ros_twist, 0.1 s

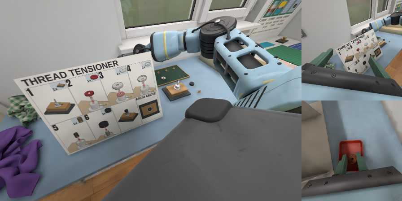R 646 -252 799, 20 52 -83, 93 -36 0, 28. L 422 147 1109, 59 -76 -28, -79 -47 -38, 110. Base. Head -42 50. Camera 202 -52 1201, 48 -43 -76, -67 -74 0

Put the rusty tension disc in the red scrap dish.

right_twist: {linear: {x: -0.002, y: -0.005, z: -0.045}, angular: {x: 0.00, y: 0.00, z: 0.00}}
right_gripper: {position: 0.018}
left_twist: {linear: {x: 0.000, y: 0.000, z: 0.000}, angular: {x: 0.00, y: 0.00, z: 0.00}}
left_gripper: {position: 0.110}
cmd_vel: {linear: {x: 0.000, y: 0.000}, angular: {z: 0.00}}
head: {pan: 0.00, tilt: 0.00}
